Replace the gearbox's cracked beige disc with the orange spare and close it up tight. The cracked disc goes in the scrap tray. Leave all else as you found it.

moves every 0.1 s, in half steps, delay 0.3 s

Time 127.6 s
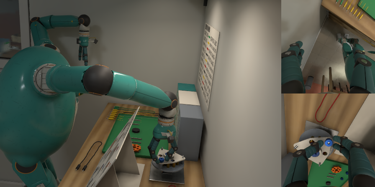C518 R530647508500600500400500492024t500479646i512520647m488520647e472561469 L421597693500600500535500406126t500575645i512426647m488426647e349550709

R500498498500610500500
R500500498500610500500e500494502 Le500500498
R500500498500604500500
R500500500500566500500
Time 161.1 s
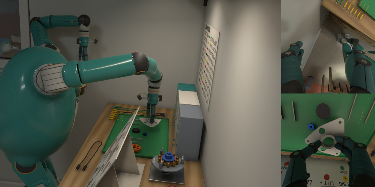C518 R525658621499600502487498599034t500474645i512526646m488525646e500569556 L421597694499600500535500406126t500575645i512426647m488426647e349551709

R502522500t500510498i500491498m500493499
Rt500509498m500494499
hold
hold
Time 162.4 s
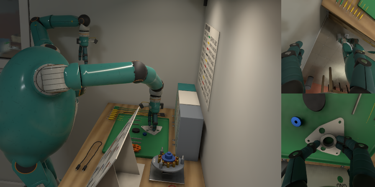C518 R527666623500600503484497599044t500469646i512530647m488529647e500576559 L421597693499600500535500406126t500575645i512426647m488426647e349551709

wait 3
R500490500
R498474499
R494456485500506500500
R488442466500512500500
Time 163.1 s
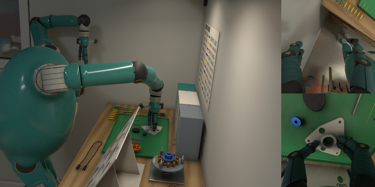C518 R527666623500600503484497599047t500467646i512532647m488532647e500575558 L421597693499600500535500406126t500575645i512426647m488426647e349551709

R487436437500518500500
R493440407499522502500
R500452387499524502500
R506462377499524502500
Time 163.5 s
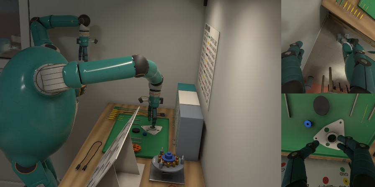C518 R525654615501600503492497600047t500467646i512532647m488532647e501564549 L421597694499600500535500406126t500575645i512426647m488426647e349551709

R509470373499524502500
R511478372498524500500
R513482372498526500500
R513484374499526502500e467480403
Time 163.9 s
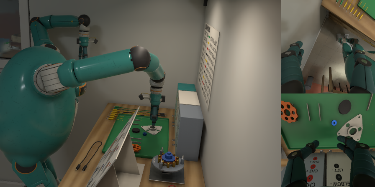C518 R526645589500600502511498599047t500467646i512532647m488532647e500554525 L421597693499600500535500406126t500575645i512426647m488426647e349551709

R515488373499524502500
R517492373498524500500
R519496372498526500500
R521498372498526500500
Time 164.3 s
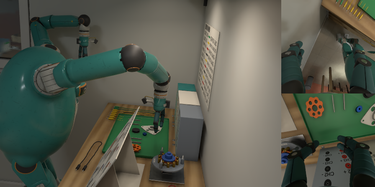C518 R529641561500600502529498596047t500467646i512532647m488532647e493550503 L421597693499600500535500406126t500575645i512426647m488426647e349551709

R521500378498524500500
R522504386498522500500
R520508409498516500500
R517510443498510500500
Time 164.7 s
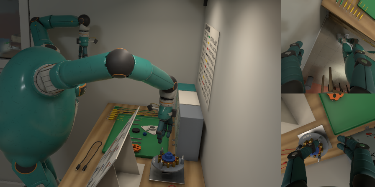C518 R534641533500600501547499588047t500467646i512532647m488532647e484553485 L421597693499600500535500406126t500575645i512426647m488426647e349551709

R514510470498506500500
R505504488
R501500498
hold
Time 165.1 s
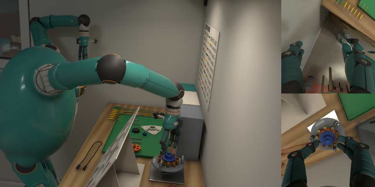C518 R538643519500600500555500584047t500467646i512532647m488532647e481555480 L421597693499600500535500406126t500575645i512426647m488426647e349551709

hold
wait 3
R499516502t500502500i500499500m500499500e506498507
R499532502t500505499i500496499m500496499
R500532502t500501500i500499500m500499500
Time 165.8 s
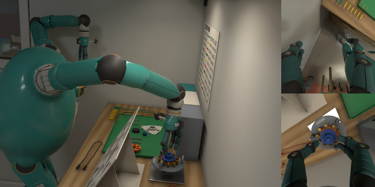C518 R538643519500600500555500584047t500467646i512532647m488532647e481555480 L421597693499600500535500406126t500575645i512426647m488426647e349551709

R502524500t500505499i500496499m500495499
R500512500t500501500i500498500m500498500
Rt500503500
Rt500499501
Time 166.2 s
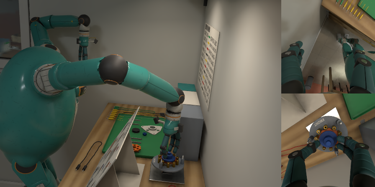C518 R538648519500600500555500584043t500470645i512530646m488530646e483556481 L421597693499600500535500406126t500575645i512426647m488426647e349551709

hold
Rt500503500i500497500m500497500
Rt500512500i500489501m500489501
hold
Rt500505500i500490500m500494500
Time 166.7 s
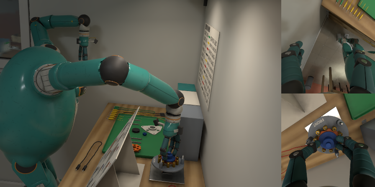C518 R538649519500600500555500584039t500472646i512528646m488527646e483556481 L421597693499600500535500406126t500575645i512426647m488426647e349551709

Rt500499500m500495500
Rt500505498i500497499m500496499
Rt500511496i500496498m500494498
Rt500515495i500494497m500493497
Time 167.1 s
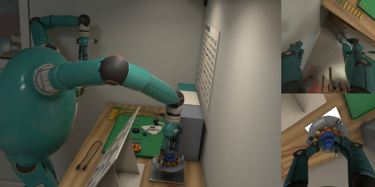C518 R538649519500600500555500584024t500478646i512519647m488520647e483556481 L421597693499600500535500406126t500575645i512426647m488426647e349551709

R500498498i500493497m500492497
R500488500i500492497m500491497
R502474501t500511496m500490497
R500462500
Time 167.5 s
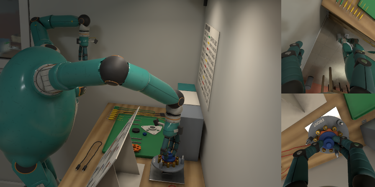C518 R538649519500600500555500584021t500481645i512519647m488520647e482556481 L421597693499600500535500406126t500575645i512426647m488426647e349551709

R500458502
R502462510500498500500
R503468522500494500500
R494478543500486500500
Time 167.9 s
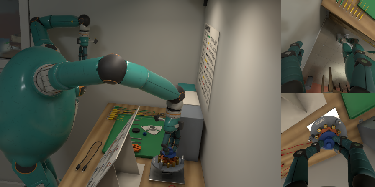C518 R538642519500600500555500584021t500481645i512519646m488520647e481555480 L421597693499600500535500406126t500575645i512426647m488426647e349551709

R483486566500476500500
R467492588498468500500e520484532
R452496602498460500500e522478540
R445500607500456500500e525484545
